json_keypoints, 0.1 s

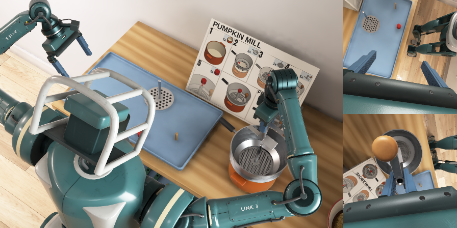R 458 -281 289, 0 0 -100, -98 19 0, 20. L 322 332 286, 4 -50 -87, -100 -8 0, 109. Base. Camera -339 -432 1393, 50 30 -82, 56 -83 3
{"right": {"points": [458.1, -281.2, 408.6, 477.9, -284.7, 288.6, 438.8, -277.2, 288.5]}, "left": {"points": [317.3, 391.0, 389.9, 258.0, 326.4, 285.6, 386.6, 336.6, 285.9]}, "base": [0.0, 0.0, 0.000]}

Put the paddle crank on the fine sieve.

{"right": {"points": [459.1, -288.2, 395.0, 468.7, -289.8, 275.0, 448.9, -286.4, 275.1]}, "left": {"points": [317.2, 391.2, 389.8, 257.9, 326.6, 285.6, 386.4, 336.8, 285.9]}, "base": [0.2, 0.0, 0.000]}
